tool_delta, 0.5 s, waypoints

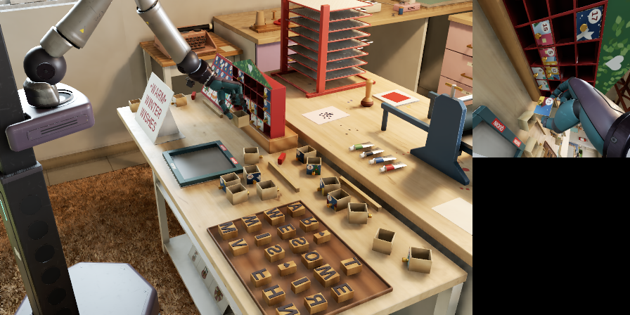R -15 659 1491, 32 76 -56, 87 0 50, 25, tips 15 19 124, 15 73 125, 7 45 62, -10 42 56, -22 42 51. Base. Camera 788, -1 49 87, 100 3 0

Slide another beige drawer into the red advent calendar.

R496495479469500463485t501511498i501489498m500500500r500500500l500500500 B500500500
